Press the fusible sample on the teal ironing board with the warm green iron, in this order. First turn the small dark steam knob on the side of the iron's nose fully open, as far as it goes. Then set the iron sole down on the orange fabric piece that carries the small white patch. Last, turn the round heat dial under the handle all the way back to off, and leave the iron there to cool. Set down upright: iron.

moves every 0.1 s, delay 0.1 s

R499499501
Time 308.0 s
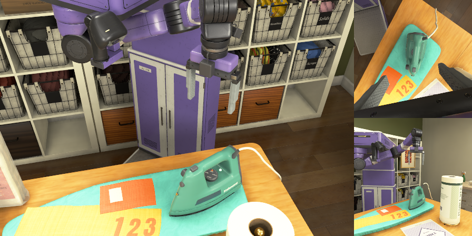C540 R522643435500600499584499446110e503611509

hold
R498500501
R496502502
R495504503500500500495
R494506504
R493507504500500500497e502500509
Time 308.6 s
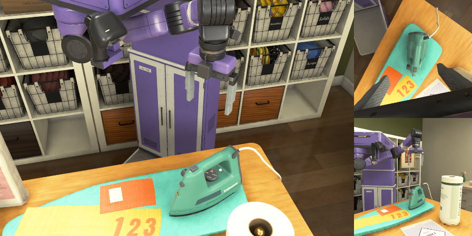C540 R520645436500600499584499446105e504613511

R491508504e502499509
R488509503500500500496e501499509
R488511504e502501510
R487512504500500500495e502501511
R487515504e502502511
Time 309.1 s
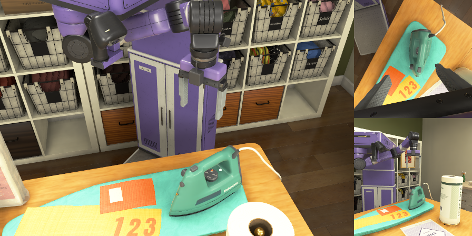C540 R515652437501600500584499446093e505613517

R487517505500500500495e503506510
R488517504e504509508
R488517504500501500495e504509507
R487518503500501499500
R487520503500502498495
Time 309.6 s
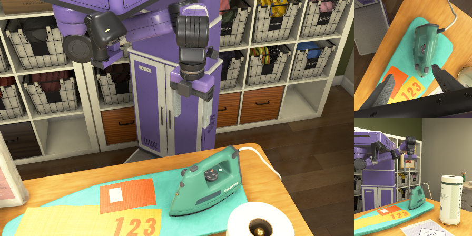C540 R509661439502600500584498445083e507616520

R488520503500503497500
R489520503500504495495
R490519502500505494500
R491519503500506494495e501503504
R492519503500507492500
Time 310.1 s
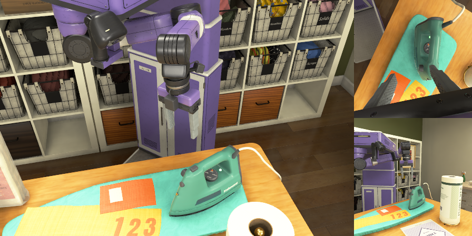C540 R503673440510599499579491439068e508621522

R493519501500507491495
R493519500500508490500
R494518500500509489495
R495517501500510488500
R495517501500511488496
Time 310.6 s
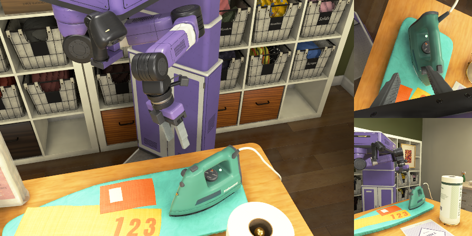C540 R500684440529596497566478428058e509623522

R496515501500511488500
R498514501500510487497e499498495
R499513500501510487500e498496492
R498512500501510487497
R497512500500511487500
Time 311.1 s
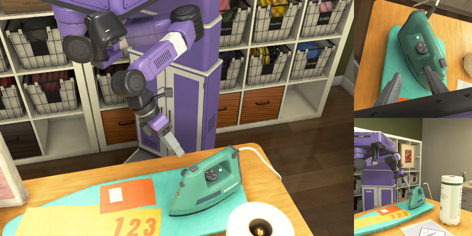C540 R499693440552585489540465416048e508622518

R498510499500511487500
R499509499500510487500
R499509500500510487500
R499508500500511487500
R499506499501511487497
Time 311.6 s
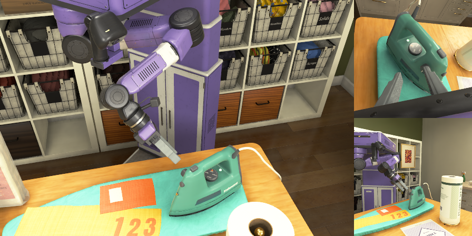C540 R499699439568570477512458410048e508624513

R500505499501510487500
R500505499500510487500
R500504500500511488500
R500503500500511488500
R500503500500510487500
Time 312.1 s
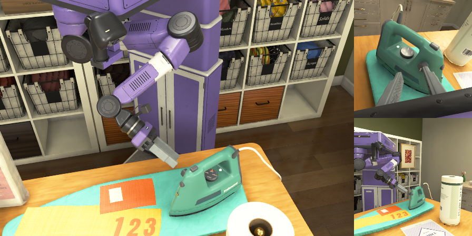C540 R499702438576554464486459410045e507624508

R499502500500510487500
R499501501501511487500
R499500502501511487500
R499500501500510487500
R499500501500510487500e501513496
